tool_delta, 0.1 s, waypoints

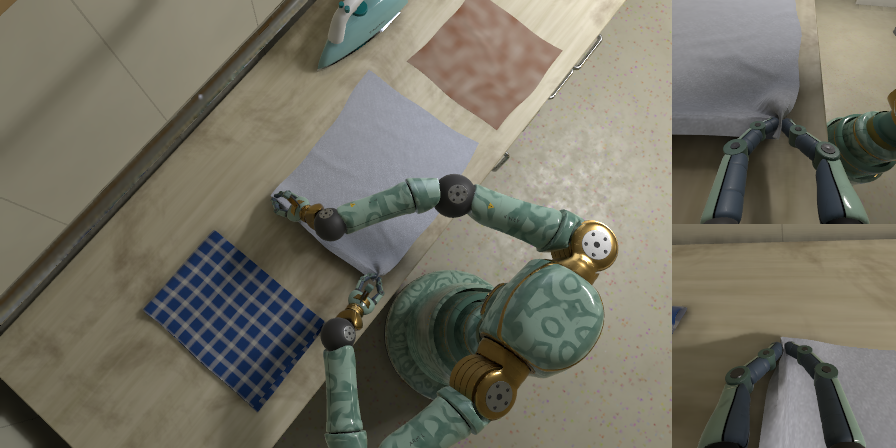R -134 1079 296, -70 55 46, 55 0 84, 0, tips 0 -6 98, 0 5 99. L 85 1078 117, 48 56 67, 81 1 -59, 0, tips 0 2 97, 0 -8 98. Camera 1110, 0 98 22, 100 0 0

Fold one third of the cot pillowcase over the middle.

R520524485500499499501t500523485i500469477 L532500506500500500500t500479486i500531479
